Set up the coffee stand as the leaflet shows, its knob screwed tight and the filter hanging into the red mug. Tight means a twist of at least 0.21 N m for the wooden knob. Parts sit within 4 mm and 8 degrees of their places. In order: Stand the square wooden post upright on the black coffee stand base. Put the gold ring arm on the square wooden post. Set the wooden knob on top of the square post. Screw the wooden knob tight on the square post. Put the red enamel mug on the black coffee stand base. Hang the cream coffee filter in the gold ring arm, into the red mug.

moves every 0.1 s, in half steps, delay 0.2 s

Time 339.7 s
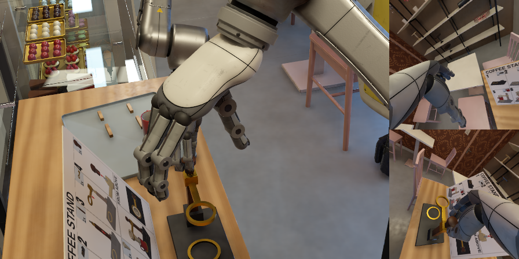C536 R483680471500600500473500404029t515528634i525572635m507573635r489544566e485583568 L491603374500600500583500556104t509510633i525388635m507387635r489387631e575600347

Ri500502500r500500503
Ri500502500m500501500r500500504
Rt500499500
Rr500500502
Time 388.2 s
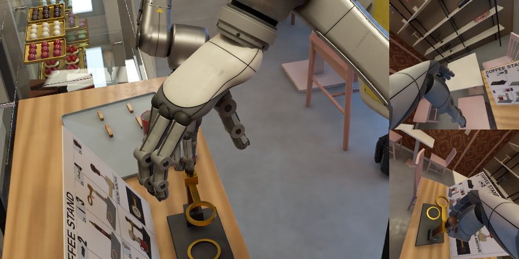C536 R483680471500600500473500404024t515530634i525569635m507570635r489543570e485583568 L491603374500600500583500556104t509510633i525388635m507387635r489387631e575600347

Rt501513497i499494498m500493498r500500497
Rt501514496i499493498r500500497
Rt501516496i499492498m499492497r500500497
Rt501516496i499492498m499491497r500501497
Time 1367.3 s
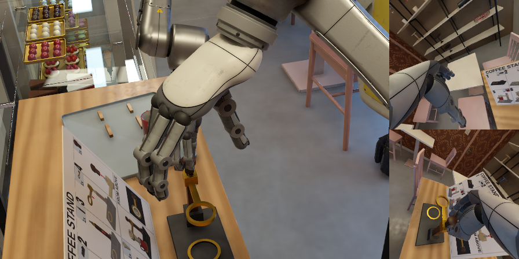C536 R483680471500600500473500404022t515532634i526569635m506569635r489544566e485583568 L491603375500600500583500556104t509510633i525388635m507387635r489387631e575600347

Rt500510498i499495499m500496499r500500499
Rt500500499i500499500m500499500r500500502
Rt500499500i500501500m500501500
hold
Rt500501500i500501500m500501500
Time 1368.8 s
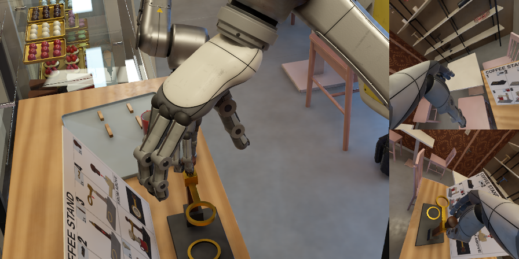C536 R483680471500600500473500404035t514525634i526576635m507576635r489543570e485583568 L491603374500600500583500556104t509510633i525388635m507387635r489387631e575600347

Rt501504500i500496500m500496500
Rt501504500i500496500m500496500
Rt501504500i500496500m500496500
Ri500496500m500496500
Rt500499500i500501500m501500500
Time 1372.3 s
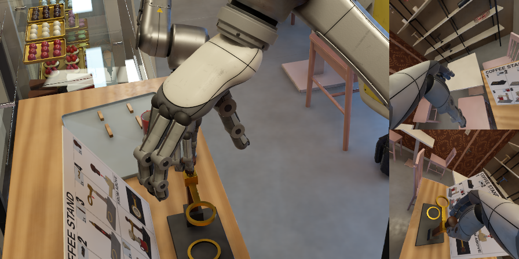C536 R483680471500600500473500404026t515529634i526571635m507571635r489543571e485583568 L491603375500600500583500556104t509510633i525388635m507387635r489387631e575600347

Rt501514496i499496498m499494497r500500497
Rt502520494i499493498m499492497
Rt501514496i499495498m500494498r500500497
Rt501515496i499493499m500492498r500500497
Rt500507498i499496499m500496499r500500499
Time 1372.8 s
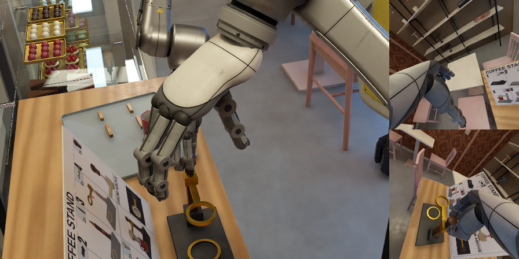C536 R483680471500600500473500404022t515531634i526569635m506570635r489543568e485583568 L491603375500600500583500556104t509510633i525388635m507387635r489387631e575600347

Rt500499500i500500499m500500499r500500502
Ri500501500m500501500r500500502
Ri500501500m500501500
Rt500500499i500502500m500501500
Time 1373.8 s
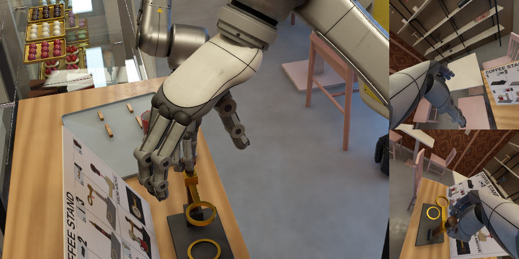C536 R483680471500600500473500404032t515526634i526574635m506575635r489543568e485583568 L491603374500600500583500556104t509510633i525388635m507387635r489387631e575600347

Rr500500502
Rt500499500
hold
Rt500502500i500496500m500497500
Rt501504501i500495500m500496501
Ri500494500m500496501
Rt501504500i500495500m500495500
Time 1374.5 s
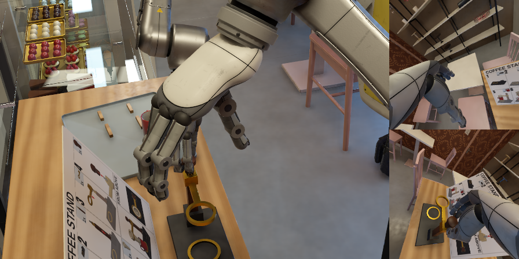C536 R483680471500600500473500404032t515526634i526574636m506575635r489543571e485583568 L491603374500600500583500556104t509510633i525388635m507387635r489387631e575600347

Rt500501500i500499500m500499500
Rt501507498i499497499m500497498r500500499
Rt501515496i499494498m500494497r500500497
Rt502520494i499491497m500491496
Rt501519494i499491497r500500497
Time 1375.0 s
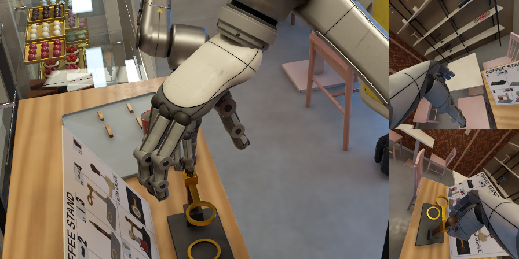C536 R483680471500600500473500404023t515531634i525569635m506570635r489543570e485583568 L491603375500600500583500556104t509510633i525388635m507387635r489387631e575600347

Rt502520494i498490497m500490497r500500497
Rt501520494r500500497
Rt501520494r500500497
Rt501519495m499492497r500501497
Rt501510498i500495499m500496499r500500499
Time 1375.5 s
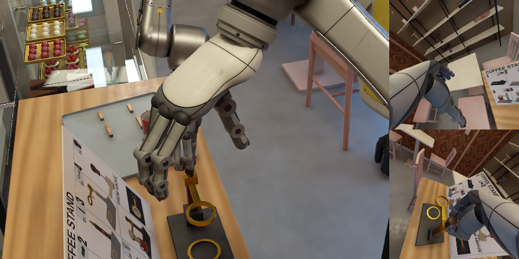C536 R483680471500600500473500404022t515531634i525569635m507569635r489543566e485583568 L491603375500600500583500556104t509510633i525388635m507387635r489387631e575600347

Rt500500499i501500500m501500500r500500502
Rt500499500i500501500m501501500
hold
Rt500500499i499501500m500501500
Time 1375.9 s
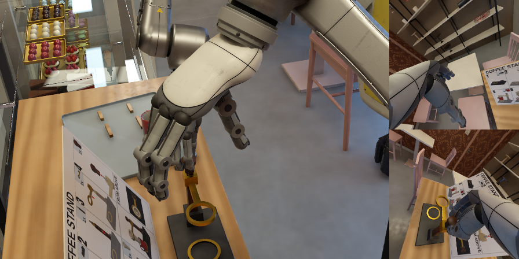C536 R483680471500600500473500404024t515530634i526569635m507570635r489544565e485583568 L491603375500600500583500556104t509510633i525388635m507387635r489387631e575600347

Rt500500499i500502500m500501500
Rt499496500i500505500m499506500
Rt499495501i500505500m499506500r500500502
Rt499496501i500504500r500500504
Rt500499500m500501500r500500504
Rr500500503
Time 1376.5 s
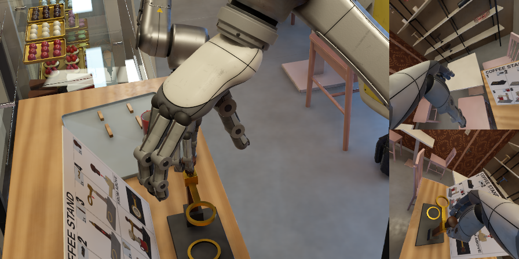C536 R483680471500600500473500404033t515526634i525574635m507576635r489544566e485583568 L491603374500600500583500556104t509510633i525388635m507387635r489387631e575600347

hold
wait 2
Rt500503500i500497500m500496500
Rt501504500i500496500m500495500
Rt501504500i500496500m500495500
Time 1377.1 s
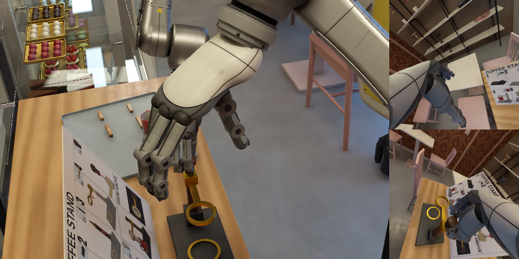C536 R483680471500600500473500404035t514525634i526576635m507576635r489544571e485583568 L491603374500600500583500556104t509510633i525388635m507387635r489387631e575600347

Rt501504500i500496500m500495500
Ri500496500
Rt500499500i500501500m500499500
Rt500508498i499497499m500496498r500500499
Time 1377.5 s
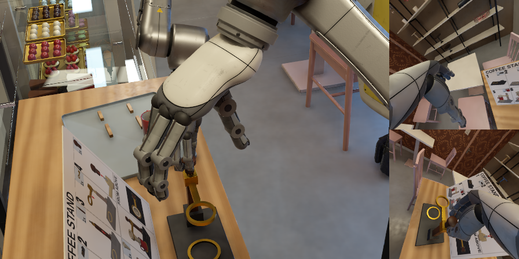C536 R483680471500600500473500404025t515529634i526570635m506570636r489544571e485583568 L491603375500600500583500556104t509510633i525388635m507387635r489387631e575600347

Rt501516496i499494498m500493497r500500497
Rt501517496i499493498m500493497
Rt501515496m500493497r500500497
Rt501516496i499492498m500491497r500500497
Rt501515496r500500497
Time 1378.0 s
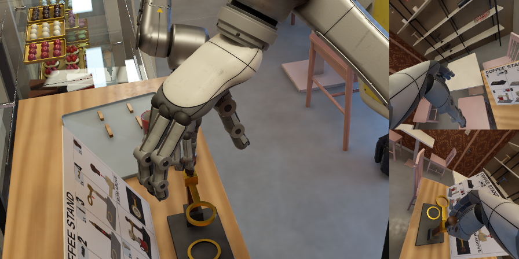C536 R483680471500600500473500404022t515531634i525570635m507570635r489544568e485583568 L491603375500600500583500556104t509510633i525388635m507387635r489387631e575600347

Rt501515496i499493498m500492497r500500497
Rt501514496r500501497
Rt501513497i499495499m499493498r500501497
Rt500507499i500497500m500497499r500500499
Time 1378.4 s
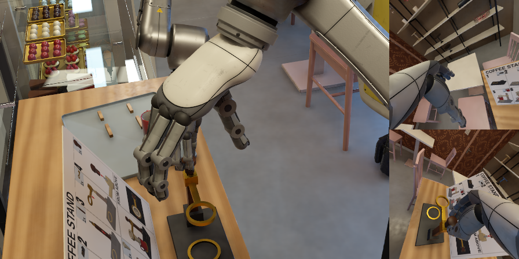C536 R483680471500600500473500404022t515531634i525569635m507569635r489544564e485583568 L491603374500600500583500556104t509510633i525388635m507387635r489387631e575600347

Rt500501500i500499500m501500500r500499502
Rt500499500i500501500m501500500
Rm500501500
Ri500501500
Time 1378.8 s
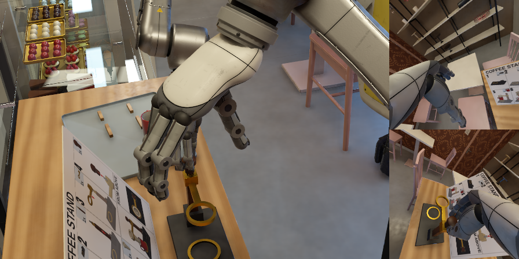C536 R483680471500600500473500404025t515529634i526570635m507570635r489544564e485583568 L491603374500600500583500556104t509510633i525388635m507387635r489387631e575600347

Rt500499500i500501500m500502500
Rt499496500i500505500m500506500
Rt499495500i500505500m500506500r500500503
Rt499497500r500500505
Ri500502500r500500505
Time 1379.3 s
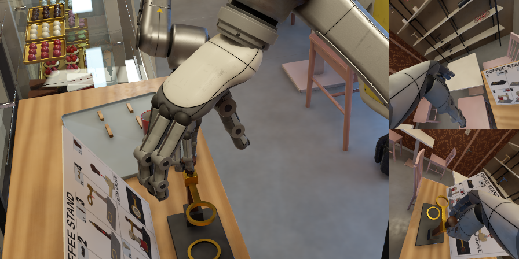C536 R483680471500600500473500404031t515527634i525573635m507574636r489544565e485583568 L491603374500600500583500556104t509510633i525388635m507387635r489387631e575600347

hold
Rr500500502
hold
hold
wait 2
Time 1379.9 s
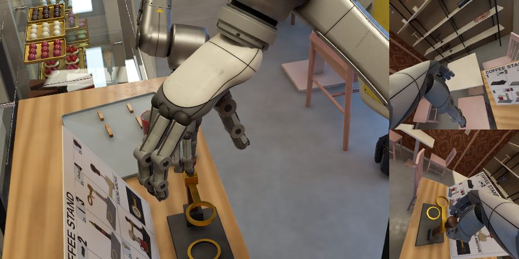C536 R483680471500600500473500404036t514524634i525576635m507577636r489543571e485583568 L491603374500600500583500556104t509510633i525388635m507387635r489387631e575600347

Rt501504500i500497500m500496500
Rt501506500i500495500m500494500
hold
Rt501505500i500495500m500495500
Rt500503499i500499500m500499499
Rt501511497i499496499m499495498r500500498
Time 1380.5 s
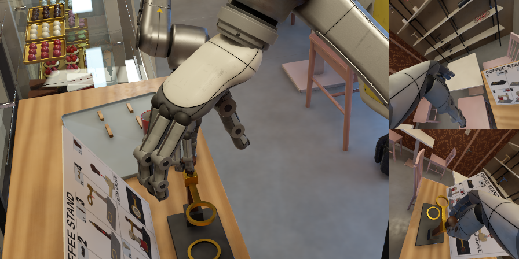C536 R483680471500600500473500404025t515529635i526570635m507571636r489543571e485583568 L491603375500600500583500556104t509510633i525388635m507387635r489387631e575600347

Rt502520494i499493497m499491496r500500497
Rt502522493i499491497m499490496r500500497
Rt502523493i499490497m500489496r500500497
Rt502522493r500500497
Rt501522493r500500497
Rt501521493m500490496r500500497
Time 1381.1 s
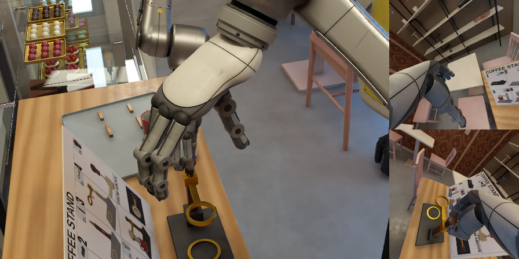C536 R483680471500600500473500404022t516532634i526569635m506569635r489543567e485583568 L491603375500600500583500556104t509510633i525388635m507387635r489387631e575600347

Rt501520494m500491497r500501497
Rt500510497i499496499m500495498r500500499
Rt500501500i500501500m499500500r500500502
Rt500499500m500501500
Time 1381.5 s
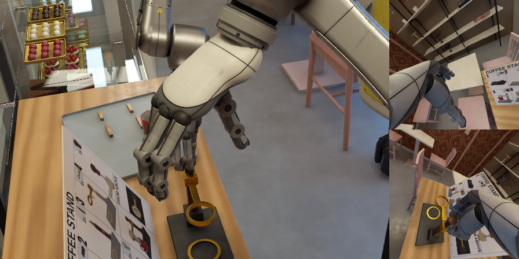C536 R483680471500600500473500404022t515532634i526569635m507569635r489544563e485583568 L491603375500600500583500556104t509510633i525388635m507387635r489387631e575600347

Ri500501500
Rt500500499i500501500m500501500
Rm500501500
Rt499496500i500504500m500505500
Rt499495500i500504500m500505500r500500503
Ri500504500r500500504
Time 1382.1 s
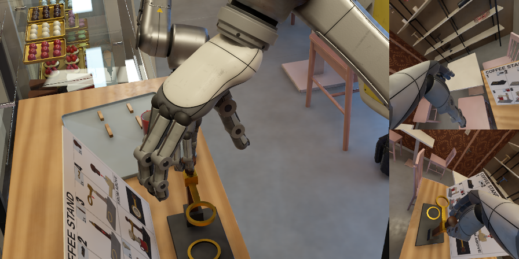C536 R483680471500600500473500404026t515529634i526571635m507571635r489544566e485583568 L491603374500600500583500556104t509510633i525388635m507387635r489387631e575600347

Rt500498500r500500504
Rr500500503
hold
hold
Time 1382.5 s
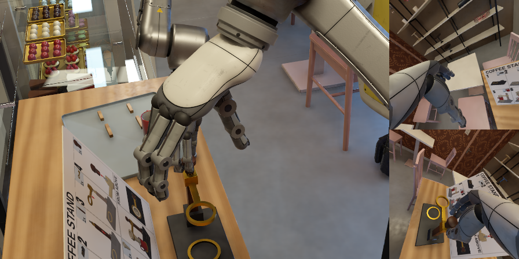C536 R483680471500600500473500404036t514524634i526576635m507576635r489544570e485583568 L491603374500600500583500556104t509510633i525388635m507387635r489387631e575600347

hold
Rt500503500i500498500m500497500
Rt501504500i500497500m500495500
Rt501504500
Rt501503500i500497500m500495500
Rt500503500i500497500
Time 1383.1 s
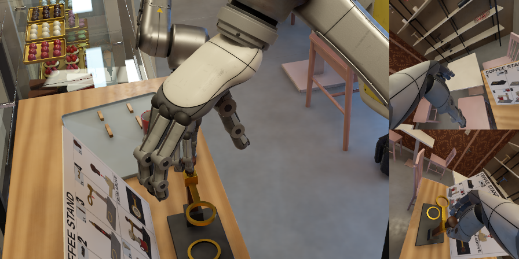C536 R483680471500600500473500404030t515527634i526574635m507573635r489544571e485583568 L491603374500600500583500556104t509510633i525388635m507387635r489387631e575600347

Rt500503500i500497500
Rt500499500i500501500
Rt500506499i499499500m500496499r500500499
Rt501513497i499496499m500493497r500500497
Rt501517495i499493498m500492496
Rt501516495m500492496r500500497
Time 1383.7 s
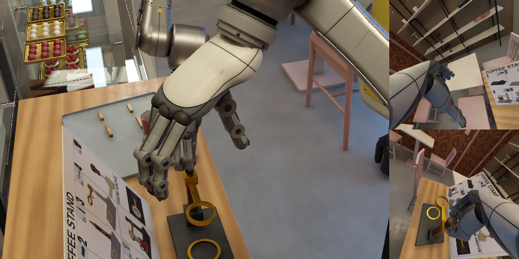C536 R483680471500600500473500404026t515529634i526571635m507570636r489544571e485583568 L491603374500600500583500556104t509510633i525388635m507387635r489387631e575600347

Rt500507498i500498499m500496498r500500499
Rt500499500i500501500m500500501r500500502
Rt500499500m500501500
Rt500499500i500501500m500501500
Rt500499500i500502500m500501500
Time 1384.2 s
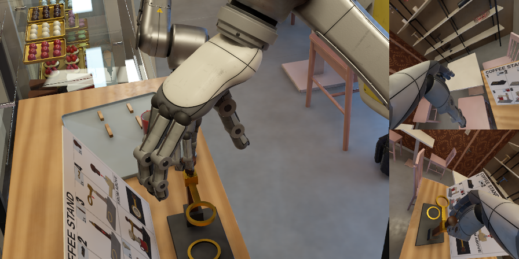C536 R483680471500600500473500404024t515530634i525570634m507570635r489544568e485583568 L491603375500600500583500556104t509510633i525388635m507387635r489387631e575600347

Rt500499500m500501500
Rt499496500i500504500m500504500
Ri500502500
Rt500498500i500502500m500504500
Ri500501501m500503500r500500501
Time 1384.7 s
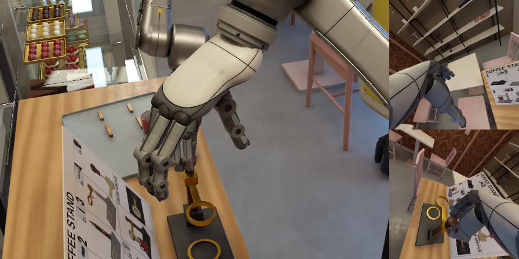C536 R483680471500600500473500404032t515526634i525574634m507574635r489544570e485583568 L491603374500600500583500556104t509510633i525388635m507387635r489387631e575600347

Ri500502501
Rt500500501
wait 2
Rt500503500i500496500m500497500
Rt501506500i500495500m500495500
Rt501506500i500495500m500495500
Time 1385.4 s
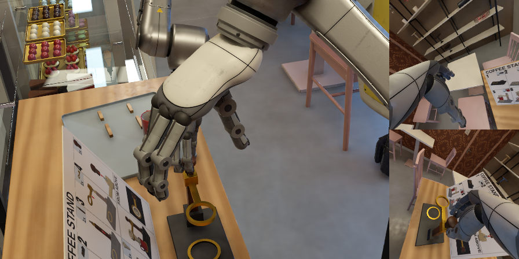C536 R483680471500600500473500404034t514526635i525575635m507576635r489544571e485583568 L491603374500600500583500556104t509510633i525388635m507387635r489387631e575600347

Rt501505500i500496500m500495500
Rt500503499i500499500m500499500
Rt501510497i500496499m500497499r500500499
Rt502518494i499493497m499494497r500500497
Rt502519494i499492497m499493496
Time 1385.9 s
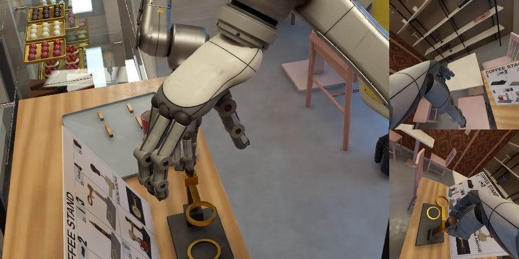C536 R483680471500600500473500404024t515531634i526570635m507571635r489544570e485583568 L491603375500600500583500556104t509510633i525388635m507387635r489387631e575600347

Rt502519494i499490497m500491497r500500497
Rt502521493i498489497m500491497r500500497
Rt502522493i498488497m500490497r500500497
Rt502522493r500500497
Rt502522493i498489497m500491497r500501497
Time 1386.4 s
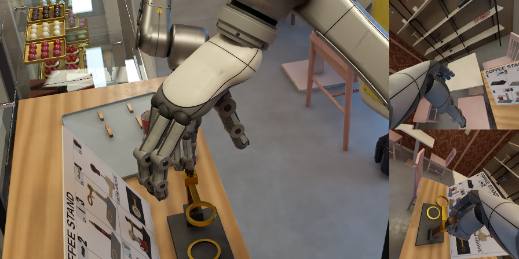C536 R483680471500600500473500404022t516532634i526569635m507570634r489544566e485583568 L491603375500600500583500556104t509510633i525388635m507387635r489387631e575600347

Rt501511497i499495498m500496498r500500499
Rt500501500i500501500m500501500r500500502
Rt500499500
Ri500501500m500501500
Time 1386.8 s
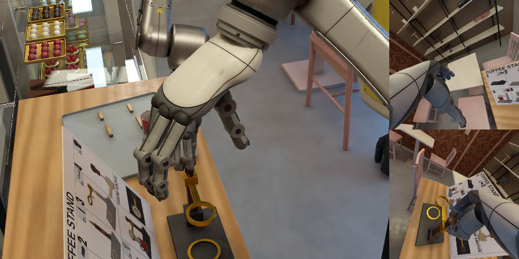C536 R483680471500600500473500404023t515531634i525570635m507570635r489544564e485583568 L491603375500600500583500556104t509510633i525388635m507387635r489387631e576600347

Ri500501500m500501500
Rt500500499m500501500
Rt500497500i500504500m500504500
Rt499496500
hold
Ri500502500r500499502
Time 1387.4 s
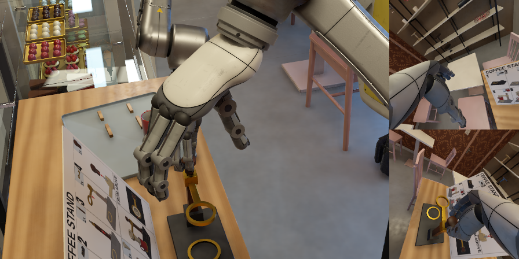C536 R483680471500600500473500404030t515528634i526573635m507574635r489544566e485583568 L491603374500600500583500556104t509510633i525388635m507387635r489387631e575600347

Rm500501500r500499504
Rr500500504
Ri500501500r500500503
hold
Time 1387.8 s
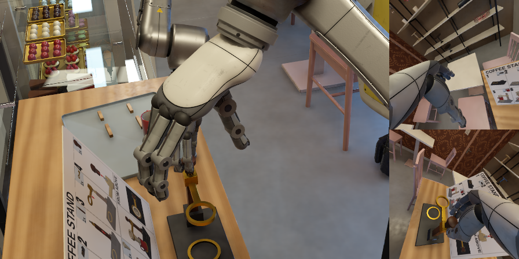C536 R483680471500600500473500404034t514525634i526576635m507575635r489543568e485583568 L491603374500600500583500556104t509510633i525388635m507387635r489387631e575600347

Rt501504500i500497500m500497500r500500501
Rt501505500i500496500m500496500r500500501
Ri500496500
Rt501504500i500496500m500496500
Rt500499500i500496500m500496500
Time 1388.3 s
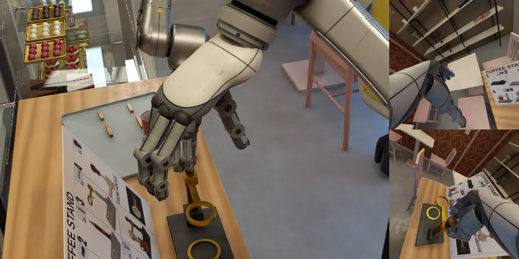C536 R483680471500600500473500404028t515529634i526573635m507573635r489543571e485583568 L491603374500600500583500556104t509510633i525388635m507387635r489387631e575600347

Rt500505499i500499500m500499500r500500499
Rt501514496i499496498m500496498r500500497
Rt502518495i499495498m500495497
Rt501516495r500500497
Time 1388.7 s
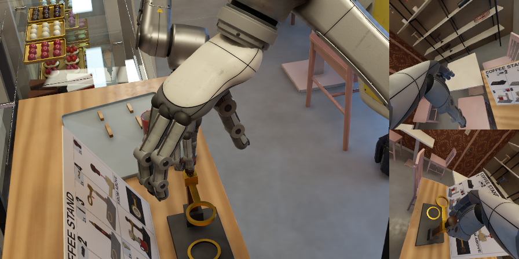C536 R483680471500600500473500404024t515530634i526570635m507571635r489543570e485583568 L491603374500600500583500556104t509510633i525388635m507387635r489387631e575600347

Rt501516496i499493499m500493498r500500497
Rt501515496r500500497
Rt501515496i499493498r500500497
Rt501516496r500501497
